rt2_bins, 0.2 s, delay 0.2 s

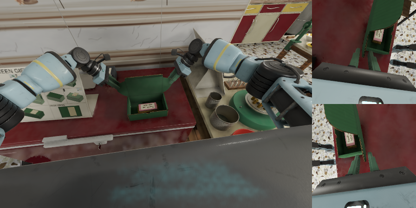R 597 -166 165, -1 56 -83, 100 1 0, 25. L 592 132 168, 2 -55 -83, -100 -5 0, 24. Base. Head -8 52. Camera 93 -11 608, 61 -9 -79, -14 -99 0

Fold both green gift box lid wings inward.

0 128 128 128 128 128 128 248 128 128 128 128 128 128 247 128 128 128 128 128
